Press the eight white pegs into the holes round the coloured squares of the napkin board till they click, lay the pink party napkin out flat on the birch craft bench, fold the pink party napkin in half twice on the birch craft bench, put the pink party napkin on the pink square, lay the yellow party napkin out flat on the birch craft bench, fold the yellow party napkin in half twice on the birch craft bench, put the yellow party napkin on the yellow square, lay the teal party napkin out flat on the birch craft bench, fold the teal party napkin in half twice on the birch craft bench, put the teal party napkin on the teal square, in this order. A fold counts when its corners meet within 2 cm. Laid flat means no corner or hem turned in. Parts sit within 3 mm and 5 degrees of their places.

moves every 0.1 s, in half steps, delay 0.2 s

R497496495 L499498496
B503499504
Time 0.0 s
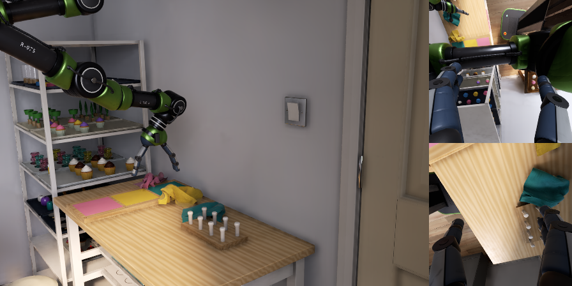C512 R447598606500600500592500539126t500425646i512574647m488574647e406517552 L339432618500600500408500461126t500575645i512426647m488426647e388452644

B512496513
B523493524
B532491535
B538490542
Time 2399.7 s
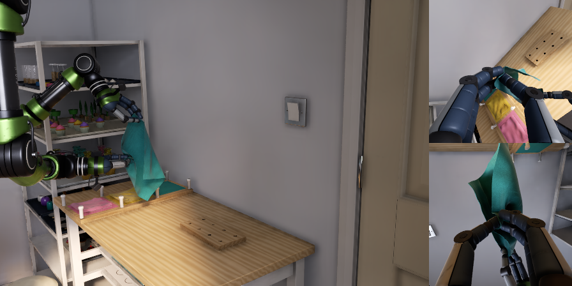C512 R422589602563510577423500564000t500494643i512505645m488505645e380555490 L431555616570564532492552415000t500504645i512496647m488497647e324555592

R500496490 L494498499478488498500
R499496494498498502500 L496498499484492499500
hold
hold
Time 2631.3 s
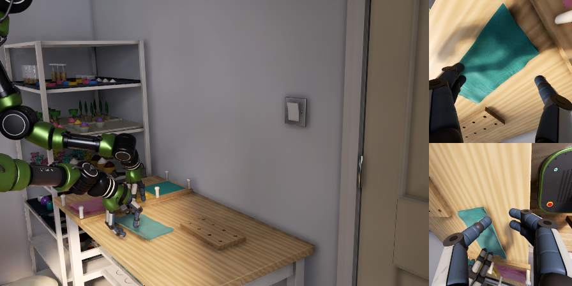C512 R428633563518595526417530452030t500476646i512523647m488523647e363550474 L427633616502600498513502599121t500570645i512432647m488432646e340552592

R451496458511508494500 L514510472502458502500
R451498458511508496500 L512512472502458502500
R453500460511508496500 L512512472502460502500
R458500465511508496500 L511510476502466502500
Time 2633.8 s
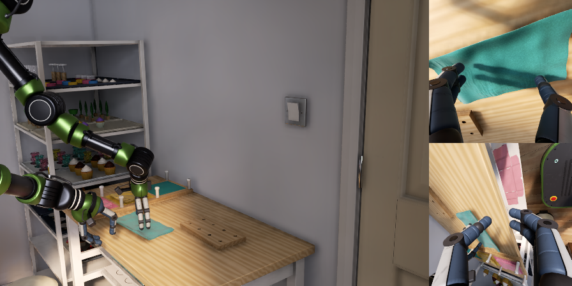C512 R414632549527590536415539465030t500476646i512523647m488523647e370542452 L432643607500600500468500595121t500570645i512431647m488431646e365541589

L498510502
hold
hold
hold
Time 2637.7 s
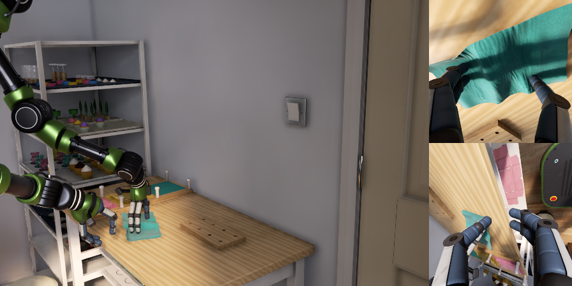C512 R414632549527590536415539465030t500476646i512523647m488523647e370542453 L432646605500600500520500598107t500562647i512438648m488438648e354546589

L497502495500526500500
L495502495500526500500
L495502495500526500500
L495502495498526500500
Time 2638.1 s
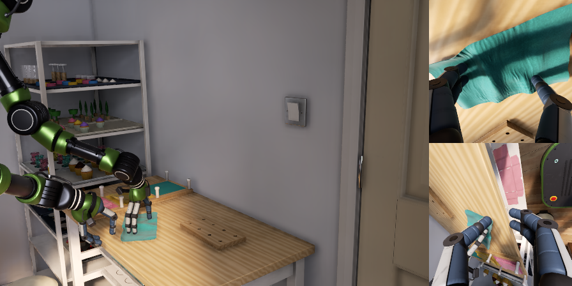C512 R414632549527590536415539465030t500476646i512523647m488523647e370542453 L431646605500600500535500594111t500564646i512436647m488436647e350548588

L495502497500524500500
L495504497500524500500
L495502495500526498500
L493502495500526500500
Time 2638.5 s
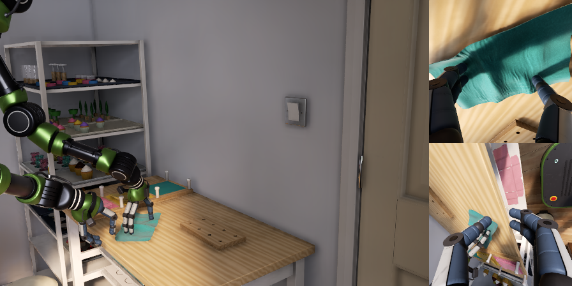C512 R414632549527590536415539465030t500476646i512523647m488523647e370542453 L431646604500600500547500588112t500565646i512436647m488435647e347549589

L493504495500526500500
L493504495500526500500
L493502495500526500500
L493502496500526500500
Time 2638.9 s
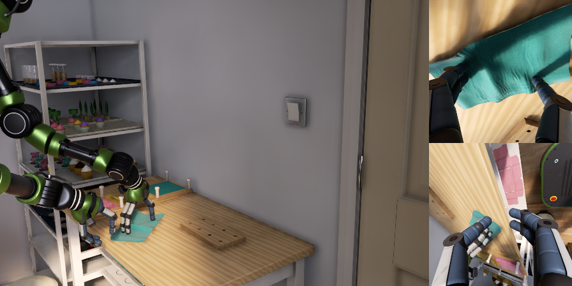C512 R414632549527590536415539465030t500476646i512523647m488523647e370542453 L431646603500600500560500580112t500565646i512436647m488435647e344550589

L493504496498524500500
L493504496498524500500
L493502495500526498500
L491502494500526500500
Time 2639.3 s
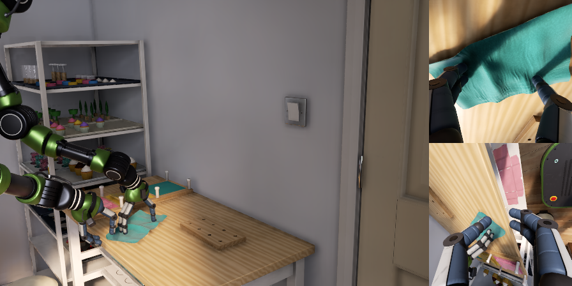C512 R414632549527590536415539465030t500476646i512523647m488523647e370542453 L430646602500600500570500571113t500565646i512436647m488435647e341551589

L491504494500526500500
L493504495500524500500
L493504495500526500500
L491504496500526500500
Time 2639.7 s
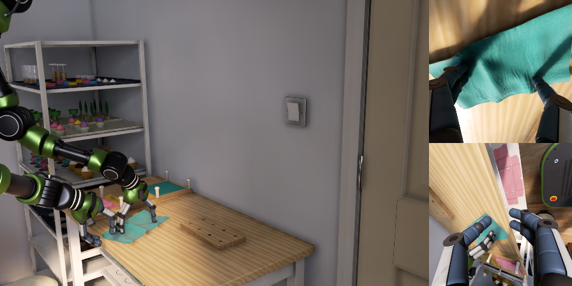C512 R414632549527590536415539465030t500476646i512523647m488523647e370542453 L429646601500600500580500560113t500565646i512436647m488435647e338552589

L491502496500526500500
L491504496500526500500
L491504494500526500500
L491504494500524500500
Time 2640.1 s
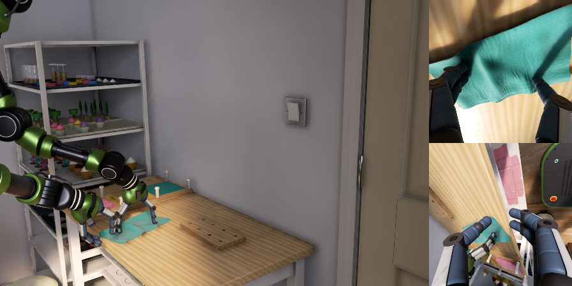C512 R414632549527590536415539465030t500476646i512523647m488523647e370542453 L429646601500600500588500548113t500565646i512436647m488435647e336553589

L489502494500524500500
L489504494500526500500
L491504496500524500500
L493504496500520500500
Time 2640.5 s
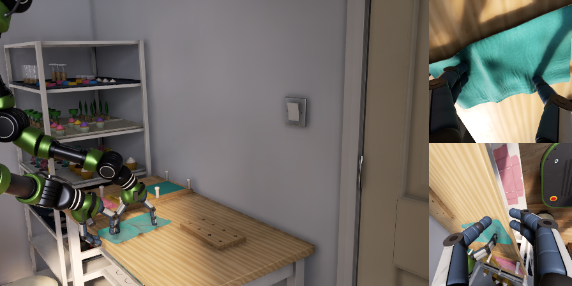C512 R414632549527590536415539465030t500476646i512523647m488523647e370542453 L428646600500600501594500535113t500565646i512436647m488435647e334553590

L493504496498514500500
hold
hold
L496504499500502500500
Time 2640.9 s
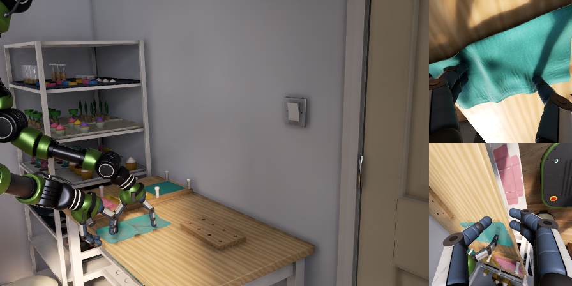C512 R414632549527590536415539465030t500476646i512523647m488523647e370542453 L427646599500600500597500525113t500565646i512436647m488435647e332554590

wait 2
L498494502
L496488501
L496480501
L496474499t500505500i500496500m500496500
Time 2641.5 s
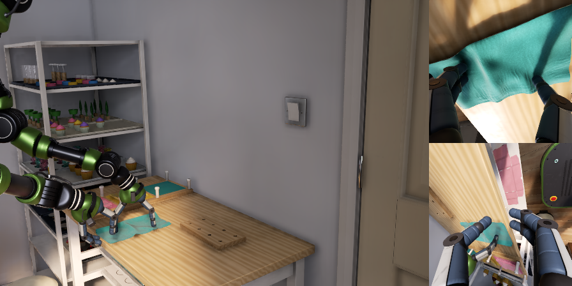C512 R414632549527590536415539465030t500476646i512523647m488523647e370542453 L427646599500600500597500524113t500565646i512436647m488435647e332554590

L496474499i500495500
L498478500
L498486500
hold
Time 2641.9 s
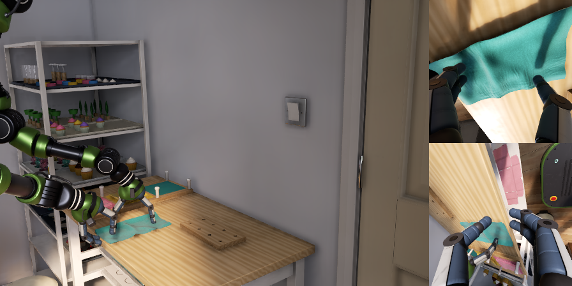C512 R414632549527590536415539465030t500476646i512523647m488523647e370542453 L426642599500600500597500524119t500568646i512433647m488432647e329554590

L498498500
hold
hold
R496500507t500492500i500508500m500508500 L490496498499496496500t500493500i500508500m500508500
R497502516500500502500t500490500i500510500m500510500 L480492498498492491500t500489500i500512500m500512500
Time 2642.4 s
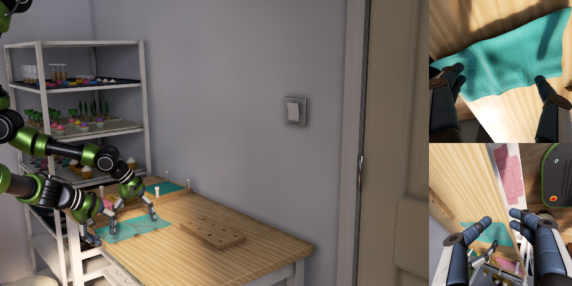C512 R414632549527590536415539465030t500476646i512523647m488523647e370542452 L426641599500600500597500524122t500570646i512431647m488431647e329554590

R495504524502498502500 L470488496498488487500t500489500i500511500m500511500
R495502527501496504500 L466484495497484483500t500490500i500511500m500511500
R494504529501496504500 L460482494496482481500t500490500i500511500m500511500
R493504533503496505500 L459484492496480481500t500490500i500511500m500511500
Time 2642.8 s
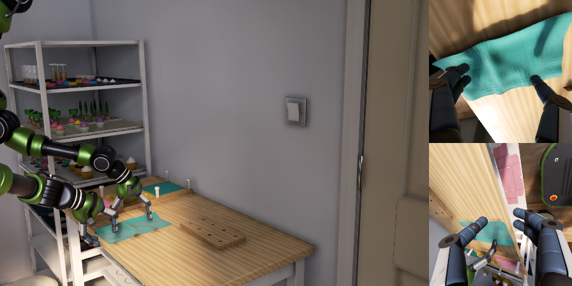C512 R414633551526590536415539465046t500467646i512531647m488531647e371543454 L424640599504600499596497528102t500560646i512441647m488442647e324555589

R493506533503496505500 L459486492496480481500t500490500i500511500m500511500
R493508533501496504500 L459488492496480481500t500490500i500511500m500512500
R495510536501496504500 L461492490496480481500t500490500i500512500m500512500
R494510540501494504500 L460498488496480481500t500490500i500510500m500510500
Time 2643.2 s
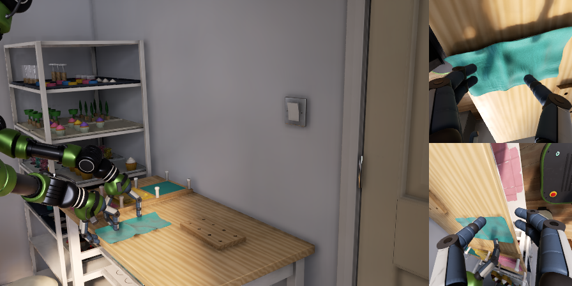C512 R413633557522590538415537463050t500466646i512533647m488533647e371545457 L418637597515599498592487538078t500549646i512453647m488454647e312556589

R494512540501494504500 L458504486495480483500t500495500i500505500m500505500
R494512540501494504500 L456506485495480483500t500495500i500504500m500503500
R494514542499494504500 L456508483495478483500t500497499m500503499
R495514544499494504500 L457510481495478483500t500488497i500509498m500509498
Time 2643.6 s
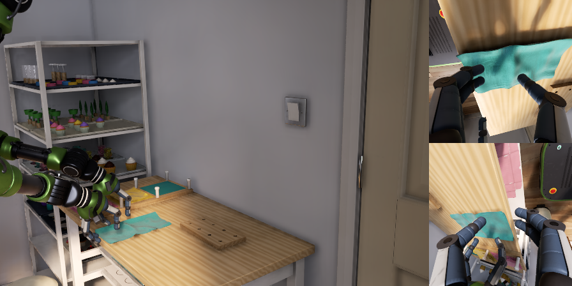C512 R412635563519590539415535461050t500466646i512533647m488533647e372547462 L412637595526597498584479549056t500538646i512465647m488465647e302555589

R496514542499494504500 L457512481495478483500t500495499i500504499m500503499
R498514542501494504500 L459514482495480483500t500500501i500499500m500498500
R497512534502494502500 L465514483495482485500t500504501m500496501
R498508528 L472510486496486487500
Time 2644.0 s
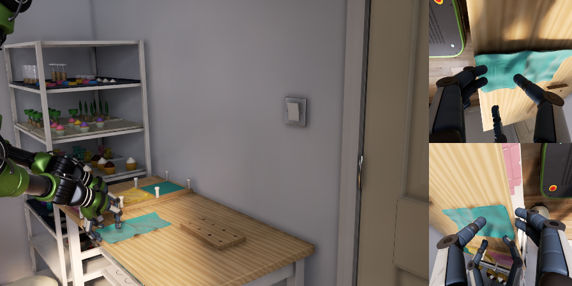C512 R411638570516591539415533458050t500466646i512533647m488533647e373549468 L405638593535594500575472560042t500530644i512471646m488471645e295554591

R497506516500496502500 L484506491
R498502510
hold
R500500500500500500500
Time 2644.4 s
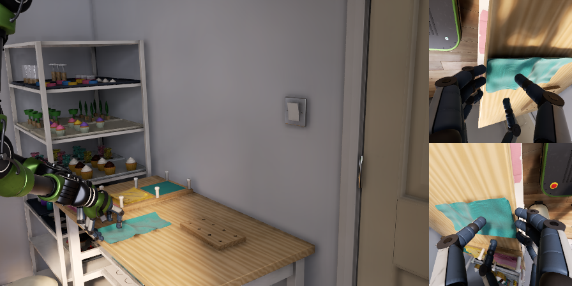C512 R411640575513591540416532456050t500466646i512533647m488533647e374551472 L400640590542591501567468567049t500534645i512467647m488467646e291553593

hold
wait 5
R498502498 L500502498
R498506498 L500506498
R498510498 L499510496
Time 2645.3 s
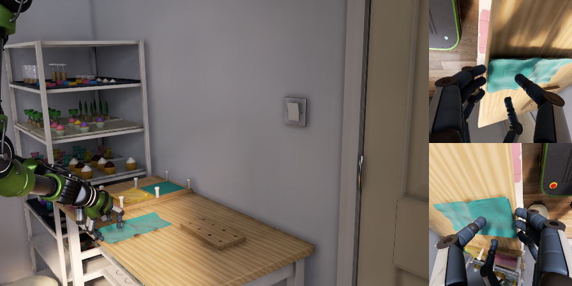C512 R411640576513591540416532455050t500466646i512533647m488533647e374551473 L400640590542591501567468567049t500534645i512467647m488467646e291553594

R500512500 L499512496
R500512500 L499512496500498500500
R500512502 L500514498
R500512502 L498514498
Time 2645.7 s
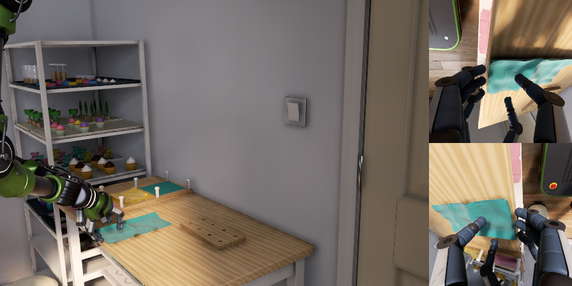C512 R410641575513591540416532455050t500466646i512533647m488533647e374551473 L400642590542591501567468567049t500534645i512467647m488467646e292553594

R500512502 L498514498498500500500
R500514500 L498514498
R498514500 L500514498
R498514500 L500514498
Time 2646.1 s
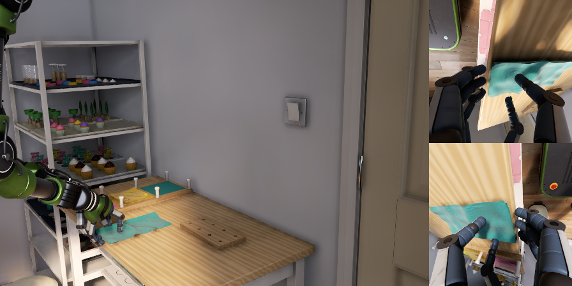C512 R411643576513591540416532455050t500466646i512533647m488533647e374552475 L400644589542591501566468567049t500534645i512467647m488467646e293553593

R498514500 L500514498
R500514498 L498514500
R500512500 L500512500
R500512500 L500512500
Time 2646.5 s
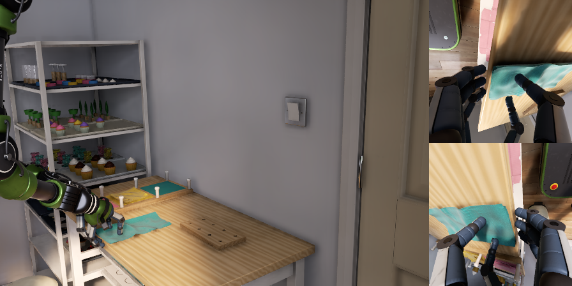C512 R410646576513591540416531455050t500466646i512533647m488533647e374552476 L400647589542591501567468568049t500534645i512467647m488467646e295554593

hold
hold
R498500500
hold
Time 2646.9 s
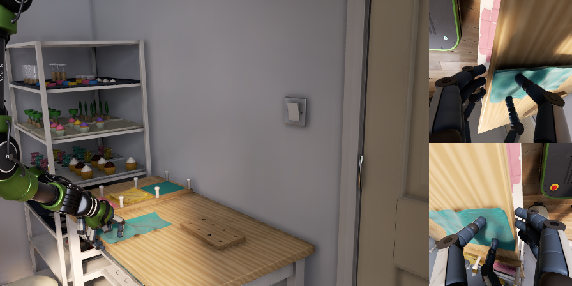C512 R411648576513591540416532455050t500466646i512533647m488533647e375552477 L400649589542591501567468568049t500534645i512467647m488467646e296554593

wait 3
R498502500 L500502498
hold
R500504500 L500504498
R500502500
L498502500
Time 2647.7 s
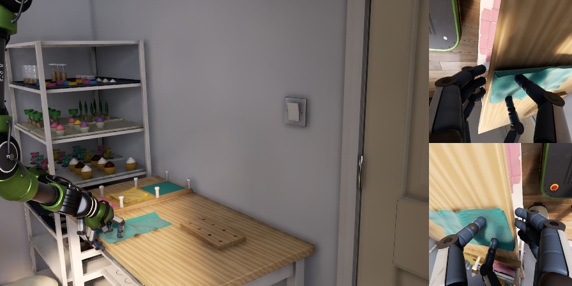C512 R410648576513591540416532455050t500466646i512533647m488533647e375553477 L400649589542591501567468568049t500534645i512467647m488467646e296554593

hold
L498502500500500502500
hold
hold
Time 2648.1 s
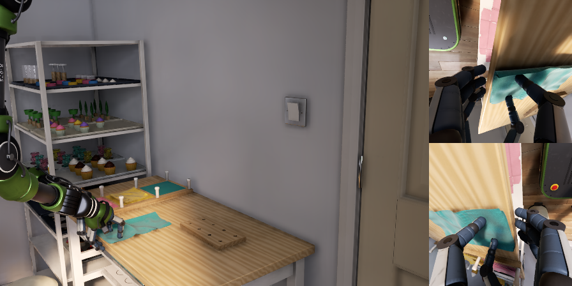C512 R410649576513591540416532455050t500466646i512533647m488533647e375553478 L400649589543590501567468567050t500534645i512467647m488467646e296554593

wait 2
R498502500t500500499
hold
R500504502 Lt500499501
hold
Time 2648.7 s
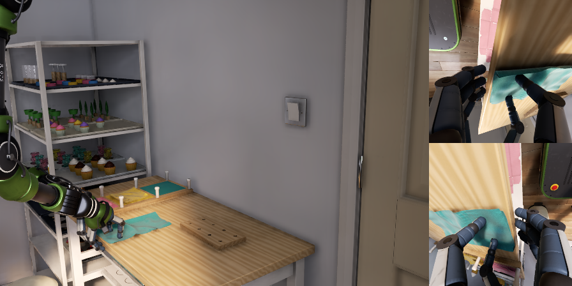C512 R410649576513591540416532455050t500466645i512533647m488533647e375553478 L400649589542591501567468567050t500535645i512467647m488467646e296554593

hold
Rt500500501 L500504500
Lt500499500
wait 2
R498502500500500500500t500505500i500495500m500495500 Lt500494499i500505500m500505500
R498502498 L498504500500500500500
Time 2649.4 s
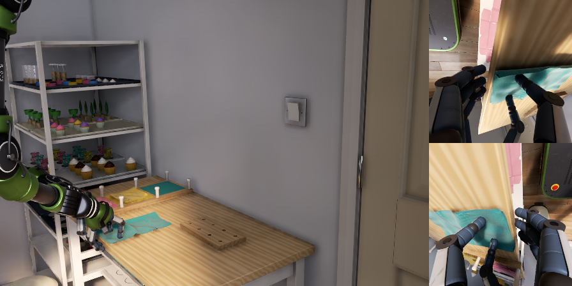C512 R410649576513591540416532455050t500466645i512533647m488533647e375553478 L400649589542591501567468567050t500534646i512467647m488467646e296554593

R497502495500500498500i500495500m500495500 L496502499i500505500
R495502493502500498500t500505500i500495500m500495500 L492502498500500498500t500495500i500505500m500505500
R493502493t500505500m500500499 L490502498502498498500t500495500
R493502493503502496500t500505500m500501500 L491502496502498498500t500495500
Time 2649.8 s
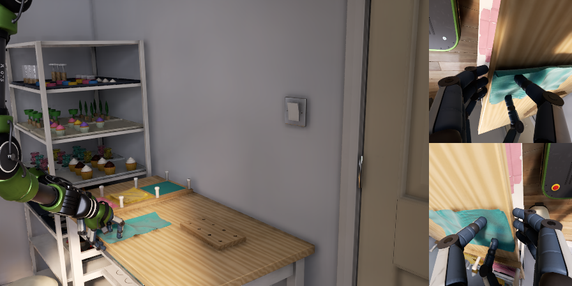C512 R410649576514590541417533455044t500467646i512528647m488529647e375553478 L400649589543590502566467567043t500532645i512472647m488472646e296554593

R493502493t500505500 L493502496502498498500t500499500i500501500m500501500
R493504493503502496500t500509498i500493498m500492499 L493502496503500496500t500491498i500507499m500506499
R493504493t500521492i500483494m500481495 L492502498t500482494i500513496m500513496
R493502495502500498500t500530487i500477491m500474491 Lt500477492i500517495m500517495
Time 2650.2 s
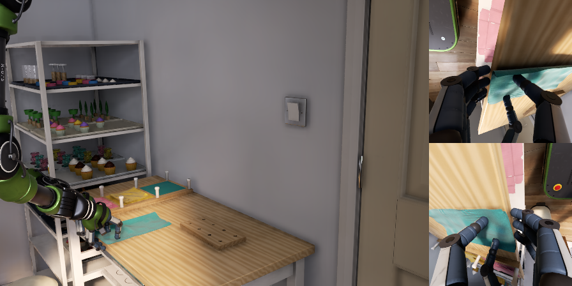C512 R409649575516589542417535457040t500470646i512525647m488529647e376552477 L399649588544590503565465567038t500530646i512475647m488475646e296554594

R495504495t500523491i500483494m500483494 L495504497500498498500t500501501i500495501m500495501
R498504498t500509498i500490498m500491498 Lt500508504i500490503m500491503
Rt500496505i500497501m500497501 Lt500512505i500487503m500488503
Rt500489507i500502503m500503503 Lt500510504i500494501m500495501
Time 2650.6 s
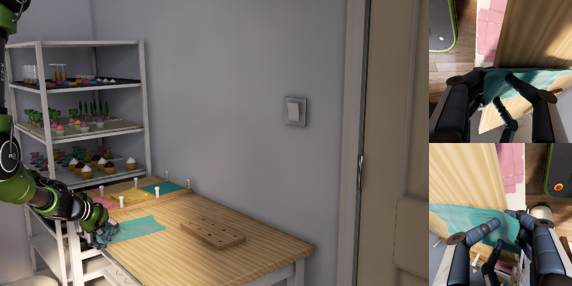C512 R408649574517588543418537457003t500492637i512512643m488513643e376552476 L398649588546589505564463567018t500518642i512483645m488482645e295554594

Rt500488507 L504504503t500507502i500499500m500499500
Rm500503502
hold
Lt500500501
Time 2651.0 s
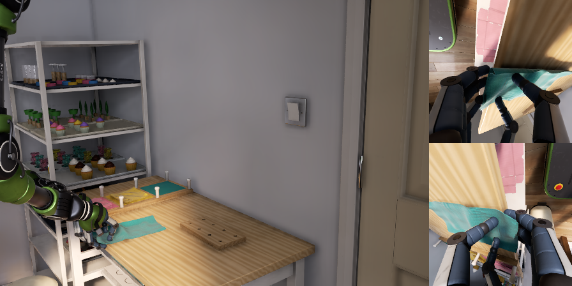C512 R408648574517588543418537457012t500486642i512514646m488515645e376552475 L398649588546588505564463567038t500529647i512474647m488474647e296554594

Lt500499500
Ri500500501 Lt500497500i500502500m500502500
R504506501500500500500i500501500m500501500 L500502500500500500500t500491499i500505500m500505500
R502506498500502498500i500502500 L500502500502500498500m500505500
R500504498503502496500t500496502i500503500m500502500 L498502500503500496500i500505500m500505500
R499504496503502495500t500497502i500503500 L496504499503498495500t500488496i500506498m500507498
